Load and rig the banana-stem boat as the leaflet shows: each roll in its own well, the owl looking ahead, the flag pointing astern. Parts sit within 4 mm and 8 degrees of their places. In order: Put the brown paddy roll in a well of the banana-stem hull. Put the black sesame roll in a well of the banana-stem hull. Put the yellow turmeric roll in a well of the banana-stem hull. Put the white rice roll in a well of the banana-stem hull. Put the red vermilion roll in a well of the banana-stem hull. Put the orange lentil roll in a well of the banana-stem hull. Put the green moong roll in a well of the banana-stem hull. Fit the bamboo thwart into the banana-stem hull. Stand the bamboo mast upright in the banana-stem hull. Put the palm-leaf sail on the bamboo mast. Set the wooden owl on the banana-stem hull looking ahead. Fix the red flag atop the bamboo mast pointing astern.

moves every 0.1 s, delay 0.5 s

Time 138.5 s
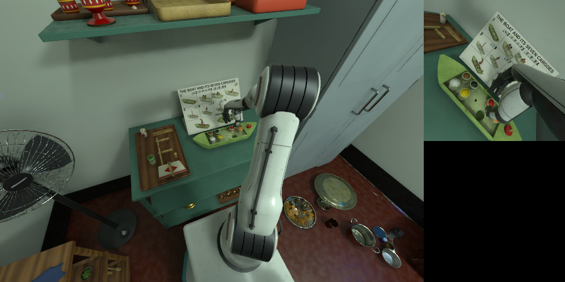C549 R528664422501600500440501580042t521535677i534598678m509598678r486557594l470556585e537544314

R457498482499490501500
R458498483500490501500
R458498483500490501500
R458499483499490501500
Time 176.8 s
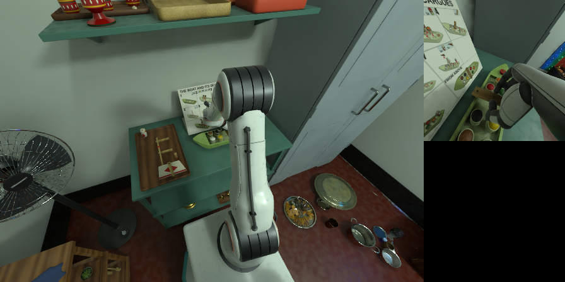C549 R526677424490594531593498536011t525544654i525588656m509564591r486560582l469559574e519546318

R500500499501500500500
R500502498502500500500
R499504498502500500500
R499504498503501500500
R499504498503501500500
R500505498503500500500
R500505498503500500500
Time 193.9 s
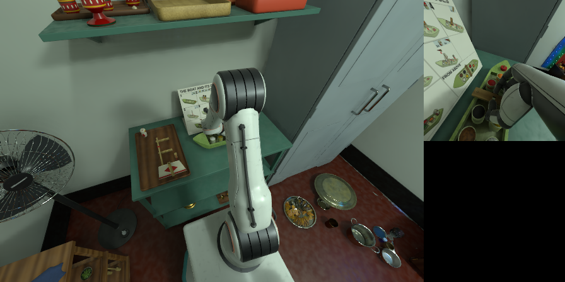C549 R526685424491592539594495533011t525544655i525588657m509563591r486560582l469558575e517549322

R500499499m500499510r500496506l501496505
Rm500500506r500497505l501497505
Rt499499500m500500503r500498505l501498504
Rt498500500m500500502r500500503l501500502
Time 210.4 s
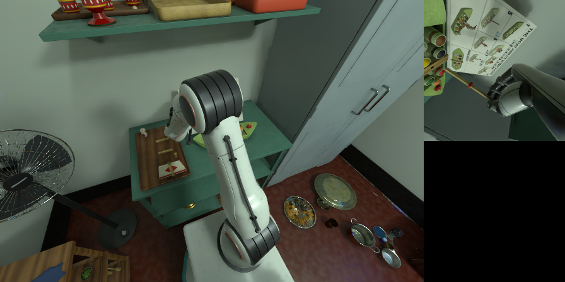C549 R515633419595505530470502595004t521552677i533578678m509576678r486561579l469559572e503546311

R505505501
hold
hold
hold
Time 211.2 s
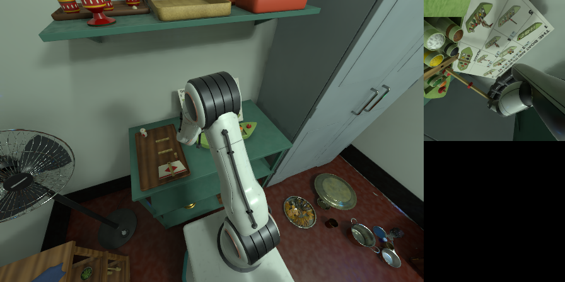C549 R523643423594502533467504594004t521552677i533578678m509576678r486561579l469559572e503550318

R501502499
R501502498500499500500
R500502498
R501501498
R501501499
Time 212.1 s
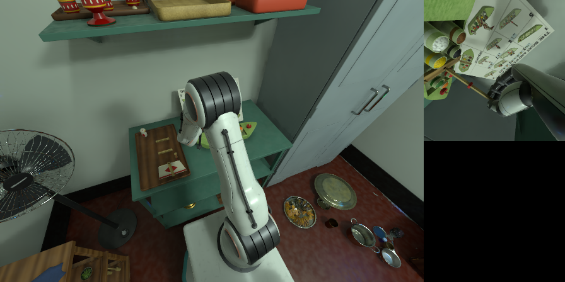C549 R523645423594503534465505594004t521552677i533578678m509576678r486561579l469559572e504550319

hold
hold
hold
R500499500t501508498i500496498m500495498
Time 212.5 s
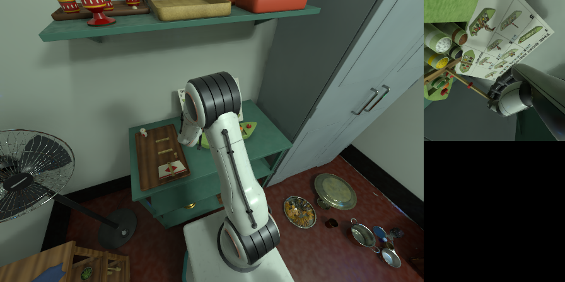C549 R523645423593504535465506593004t521552677i533578678m509576678r486561579l469559572e504550319

hold
hold
R501500499
R501501499
R500502499
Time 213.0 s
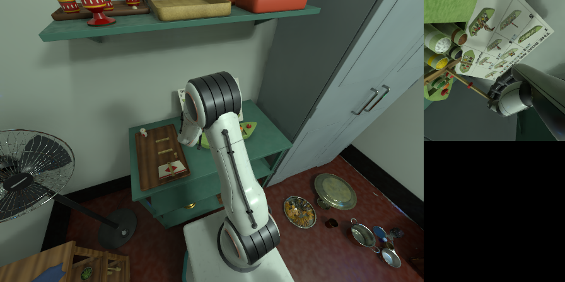C549 R523645423594504535465506593004t521552677i533578678m509576678r486561579l469559572e504550319

hold
R501502499
R502502499
hold
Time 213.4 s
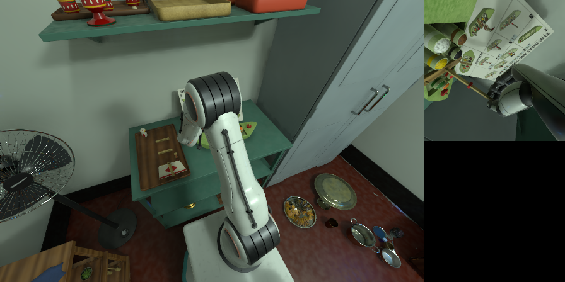C549 R522645423594504535465506593004t521552677i534577677m509576678r486561579l469559572e504551319

hold
hold
R501499498t504509497
R501498498
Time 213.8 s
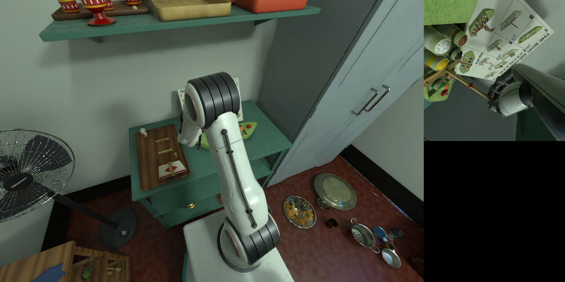C549 R522646423594504535465505593004t520552677i534577677m509576678r486561579l469559572e503551319

R501497499
R500497500
R500496500
R500496499
hold
R501498499
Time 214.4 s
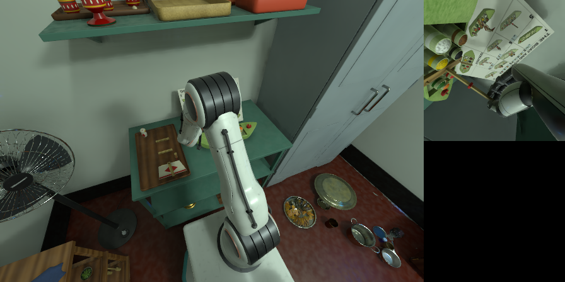C549 R522646423594504535465506593004t521552676i534577677m509576678r486561579l469559572e504551319

R501498499
hold
hold
hold
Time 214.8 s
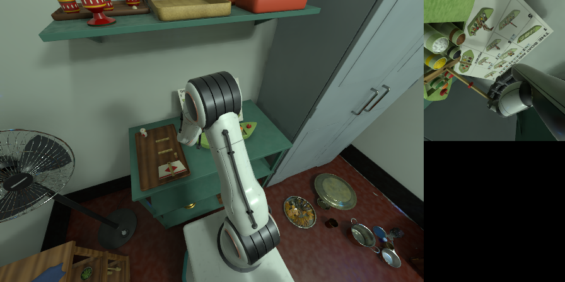C549 R522644423594504535465506593004t521552676i534578677m509576678r486561579l469559572e504550318

R501500499500500499500
hold
R502499499500500499500
R502499499
R501500498500500499500
hold
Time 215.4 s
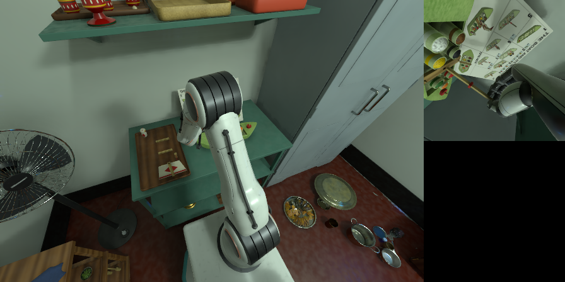C549 R522644423594504535465506593004t521552676i534578677m509576678r486561579l469559572e504550318

R501500499
hold
hold
hold
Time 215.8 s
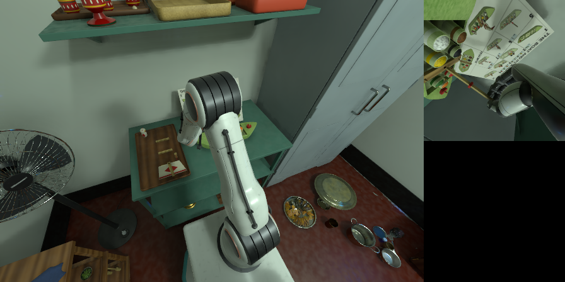C549 R523644423594503535465506593004t521552676i534578677m509576678r486561579l469559572e504550318

hold
R501500499
hold
R500501499
R500501499
R501501499t504509498m499495497
hold
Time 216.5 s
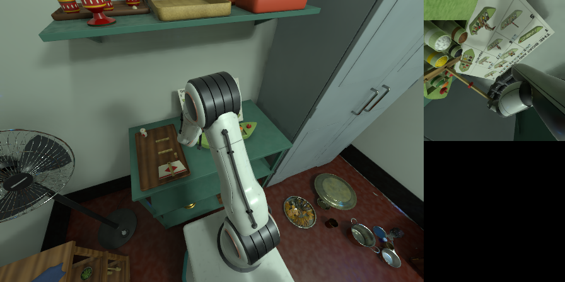C549 R523644423594502535465507593004t521552676i534578677m509576678r486561579l469559572e504550319

R501501499
R501501499
R501501499
hold
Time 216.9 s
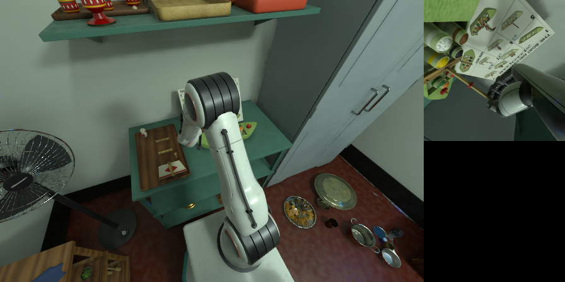C549 R522645423594502535465507593004t521552676i534578677m509576678r486561579l469559572e503551319

hold
R501499499
R501497499
R501497499
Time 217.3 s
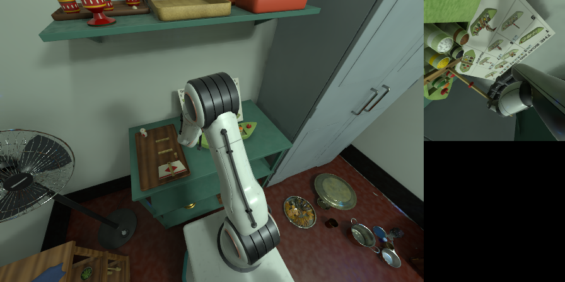C549 R523646423594502535465506593004t522551677i534578677m509575677r486561579l469559572e503551319

R501497499
R502497500499500500500t501509498m500496499
R502498502498500501500
R502498503497500502500
R502498503496500502500
R502497503496500502500
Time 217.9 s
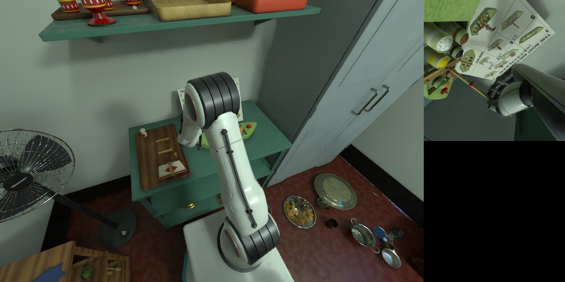C549 R523645423594502535465507593004t523551677i534578677m509575677r486561579l469559572e503551319

R502497505496499503500
R503498506495499503500
R504498505495500503500
R504499505495500503500
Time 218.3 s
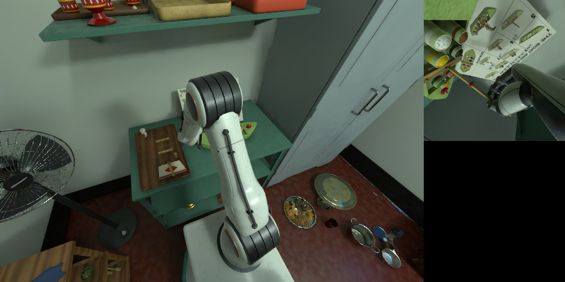C549 R523645424594505535465510593004t523552677i534578677m509576678r486561579l469559572e505549318

R504499504496500502500t500510497
R503499503497500502500
R502499502498500502500
hold
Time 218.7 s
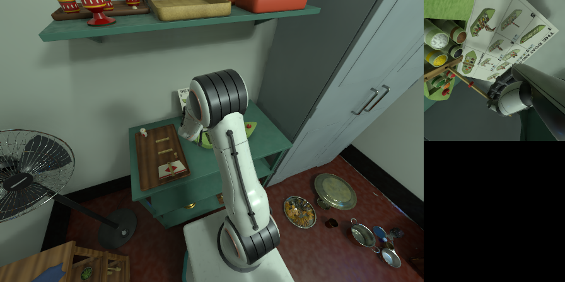C549 R524644426593510535464515592004t523552677i534578677m509576678r486561579l469559572e507548316

hold
hold
hold
R502499499
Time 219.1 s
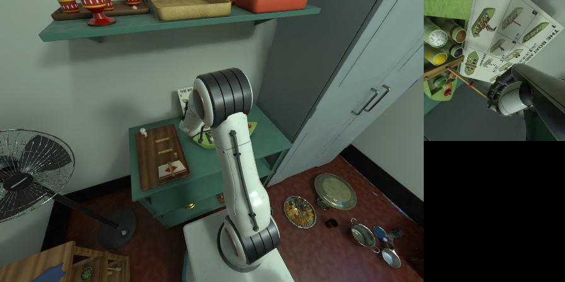C549 R525645428593515533464519591004t522552677i534578677m509576678r486561579l469559572e508547315

R503500499
hold
R501500499
R501500499
hold
R500500499
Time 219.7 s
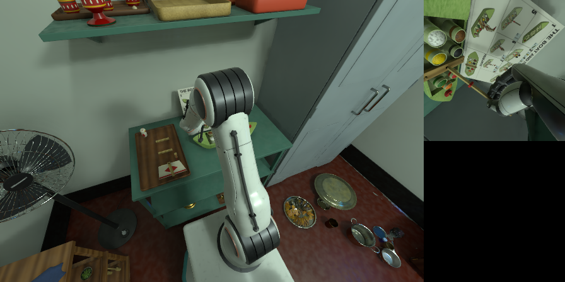C549 R525645428593515533464519591004t522552677i534578677m509576678r486561579l469559572e509547315

R500500500
hold
R501500499
hold
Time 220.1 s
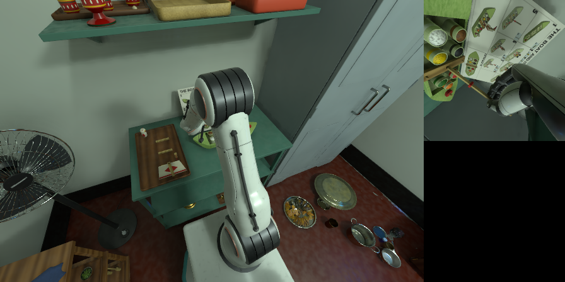C549 R526645428593515533464519591004t522552677i534578677m509576678r486561579l469559572e509547316

hold
hold
hold
hold
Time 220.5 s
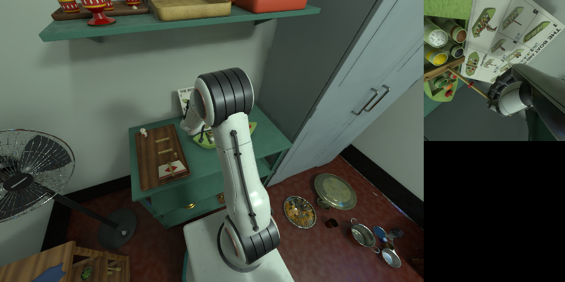C549 R526645429593515533464519591004t522552677i534578677m509576678r486561579l469559572e509547316

R501499500
hold
R502500500
R502500500
R502500501
hold
R502499500
hold
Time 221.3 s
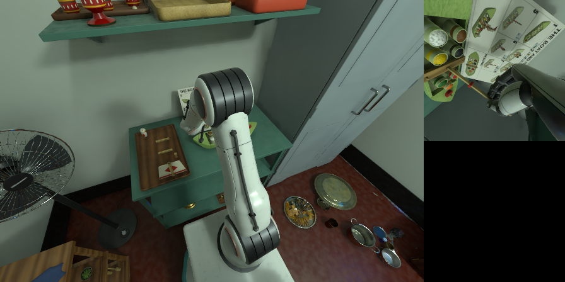C549 R526645429593515533464519591004t522552677i534578677m509576678r486561579l469559572e509547316

hold
hold
R500500500
hold
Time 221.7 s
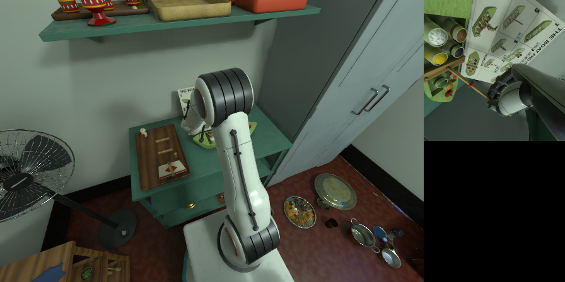C549 R526646429593515533464519591004t522552677i534578677m509576678r486561579l469559572e509547316

R501501499
Rt500509497i499497499
hold
hold
R500500498
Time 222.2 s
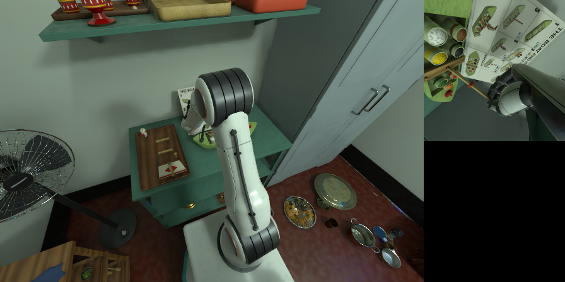C549 R527646430593515533464519591004t522552677i534578677m509576678r486561579l469559572e509547317

R499500497501500499500
R498500495503500498500
R497500494503500498500
R496499493504500497500
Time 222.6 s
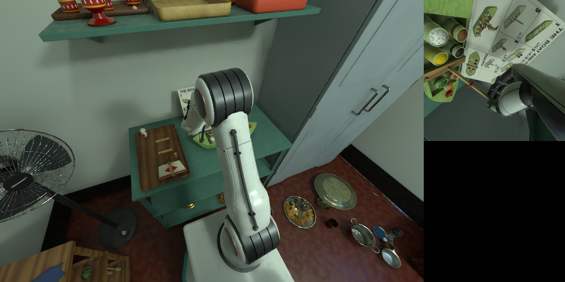C549 R527646429593515533464519591004t522552677i534578677m509576678r486561579l469559572e509548317

R496500493504500497500
R496501493504500497500
R497501493504500497500
R497501493505500497500
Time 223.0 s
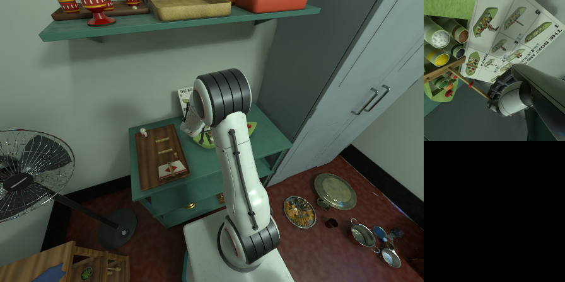C549 R526647428593513534464518592004t522552677i534578677m509576678r486561579l469559572e508548317

R497500493505500497500
R497501494504500497500
R498502495503500498500
R500503497
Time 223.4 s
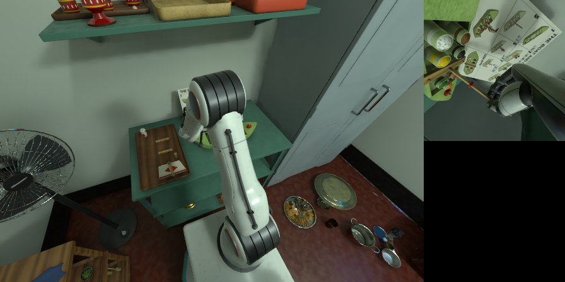C549 R524647425593507535465514592004t522552677i534578677m509576678r486561579l469559572e506549318

R501504498
R501505499
R501505499
R501505499
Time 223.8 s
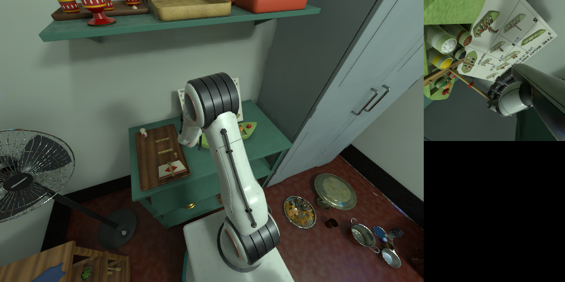C549 R522647423593501536464509593004t522552677i534578677m509576678r486561579l469559572e503552320

R501504499
R501503500
R501502500
hold
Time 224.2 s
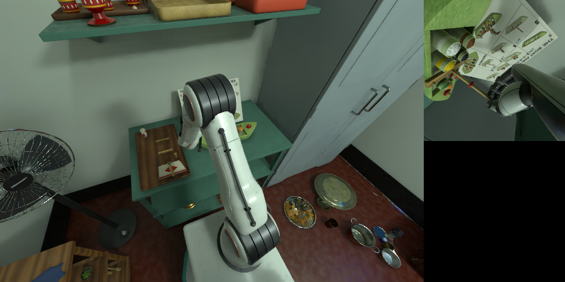C549 R522649423594501535465509593004t522552677i534578677m509576678r486561579l469559572e502553321

R501500499
hold
hold
Rt499509497m499495497
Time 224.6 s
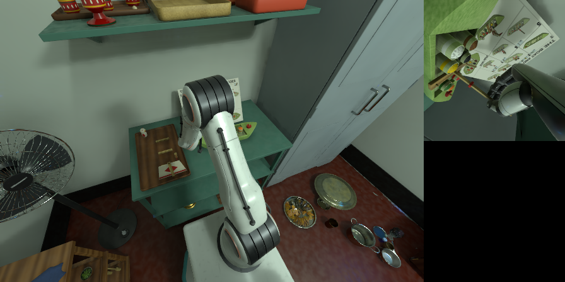C549 R522651423594501535465509593004t522552677i534578677m509576678r486561579l469559572e501554322

R501499499499500501500
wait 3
R501500500
hold
R501501499
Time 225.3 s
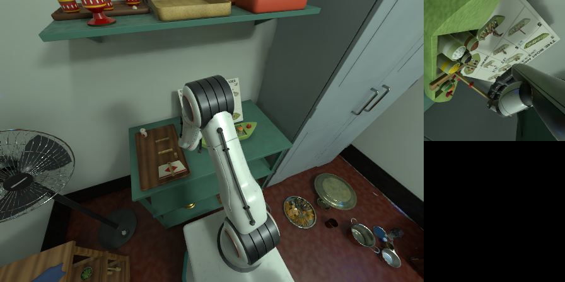C549 R522652423594502535465509593004t521552677i534578677m508575677r486561579l469559572e501554322

hold
hold
R501500499
hold
hold
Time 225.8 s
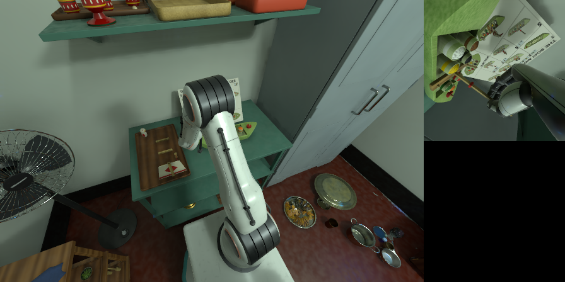C549 R522652423594502535465509593004t521552677i534578677m508576677r486561579l469559572e501554322

hold
R500498500
hold
R500498499
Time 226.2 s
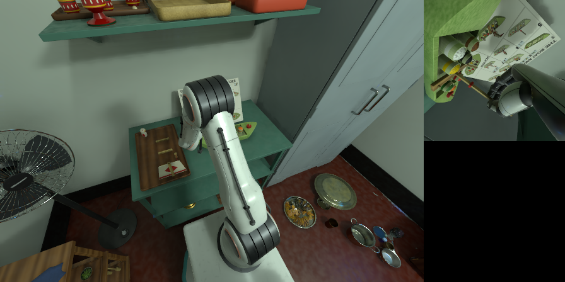C549 R523652423594502535465509593004t521552677i534578677m508576677r486561579l469559572e501554323

R501498499
R502498500
R503498502499500501500
R503498503497500502500
R503498504497500502500
R503499504497500502500
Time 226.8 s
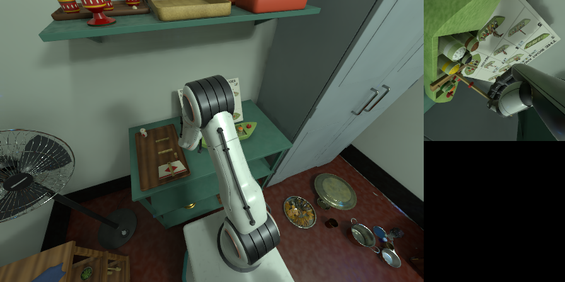C549 R522652423594502535465509593004t521552677i534578677m508576677r486561579l469559572e501554323

R502499504497500502500
R502498503497500502500
R503499503498500502500
hold
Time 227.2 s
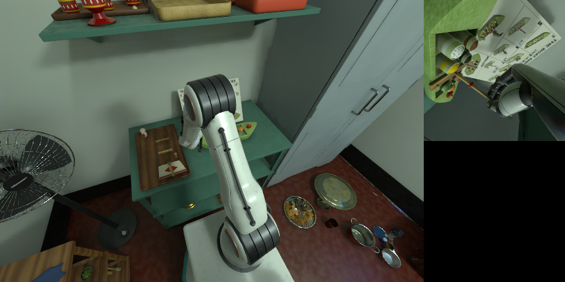C549 R523652424594504535465511593004t521552677i534578677m508576677r486561579l469559572e502553322

hold
hold
hold
hold
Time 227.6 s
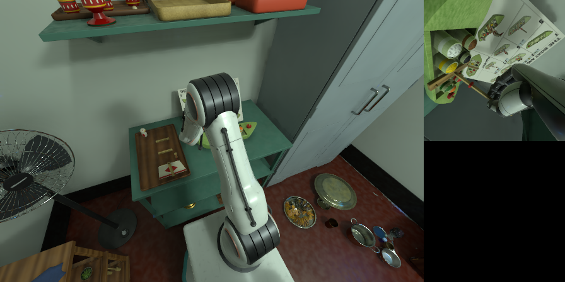C549 R524652426593508535464514592004t521552677i534578677m508576677r486561579l469559572e504552321

R501499500499500501500
hold
hold
R500499499500500501500
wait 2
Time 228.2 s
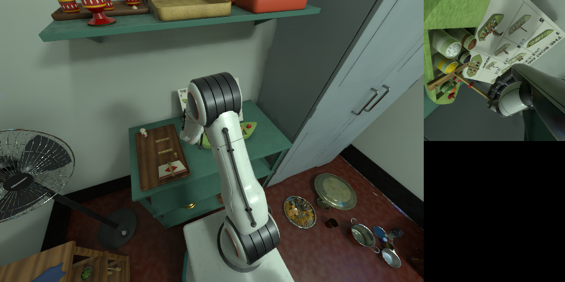C549 R524652426593509535464514592004t521552677i534578677m508576677r486561579l469559572e504552321

hold
R502499499500500501500m500496498
R503499500
R503499500499500502500
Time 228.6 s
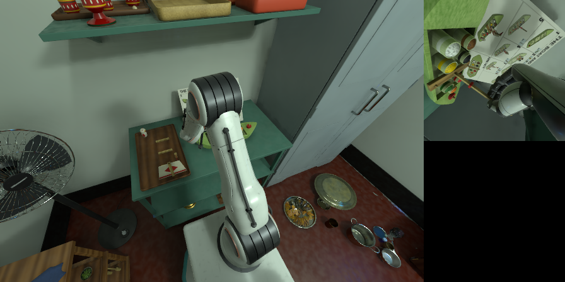C549 R524652426593511534464515592004t521552677i534578677m508576677r486561579l469559572e505551320

R502500500
hold
hold
R501500499
hold
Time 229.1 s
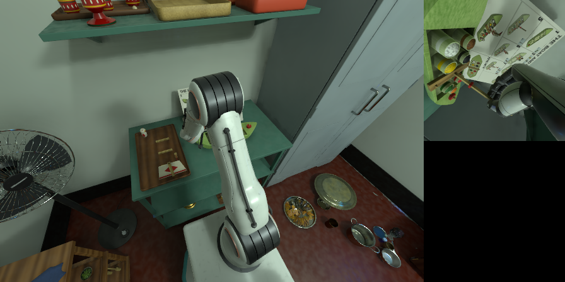C549 R525652426593512534464515592004t521552676i534578677m509576677r486561579l469559572e506551320

R500500498501500500500
R499500497502500499500
R499500496503500499500
R499500496503500499500
R499499496502500499500
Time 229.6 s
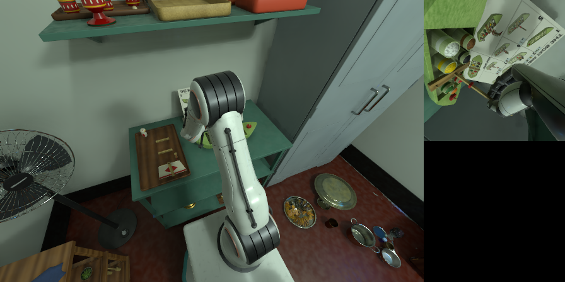C549 R525652426593513534464515592004t521552676i534578677m509576677r486561579l469559572e506551320

R500499496502500499500
R500500496503500499500
R500501496
R500501497501501498500
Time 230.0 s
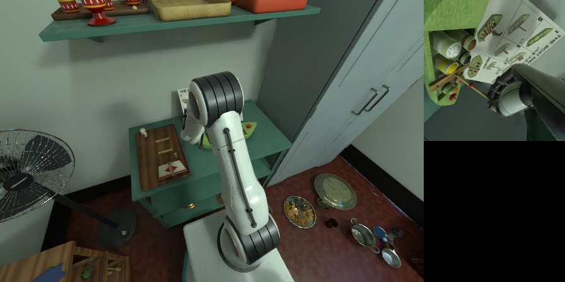C549 R525652425593511535464512592004t521552676i534578677m509576677r486561579l469559572e505551321

R500500498501501498500
R500500499501500499500
R500499499
hold
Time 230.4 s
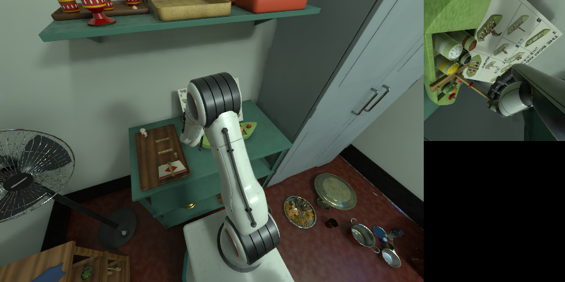C549 R524652424593509535464510593004t521552676i534578677m509576677r486561579l469559572e504552321

R500499499
hold
hold
R500500498501500500500
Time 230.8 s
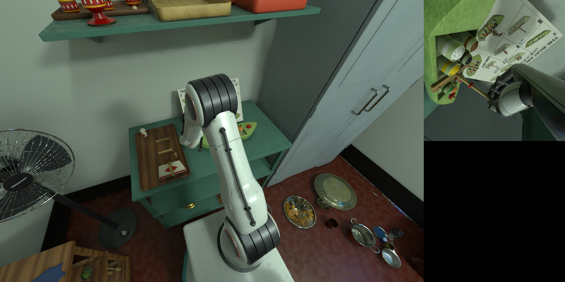C549 R524653424593507535465509593004t521552676i534578677m509576677r486561579l469559572e503553322

R500501498
R499502498501500499500
R499502498501500499500
R499502498501500499500
R501502498
R501502499
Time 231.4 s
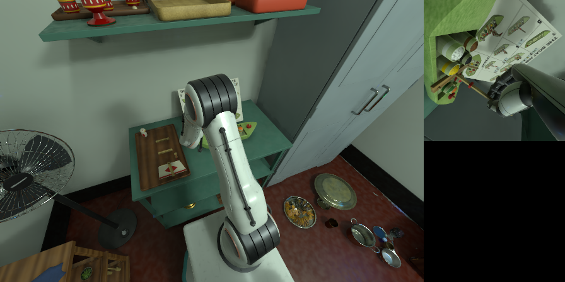C549 R524653423593506535465508593004t521552676i534578677m509576677r486561579l469559572e503553322

R501502499
hold
R500501499
R501502500
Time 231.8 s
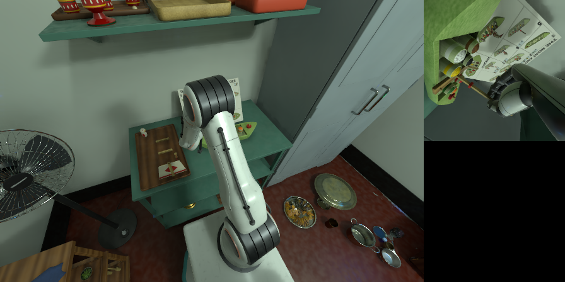C549 R523654423593505535465508593004t521552676i534578677m509576677r486561579l469559572e502554323

R501502500
hold
R500500499
hold
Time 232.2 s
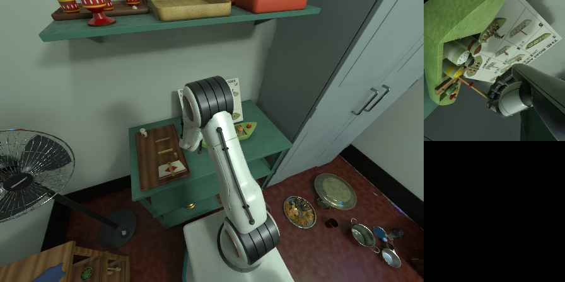C549 R523655423593505535465508593004t521552676i534578677m509576677r486561579l469559572e501555324

hold
hold
R501500500
hold
R501501499
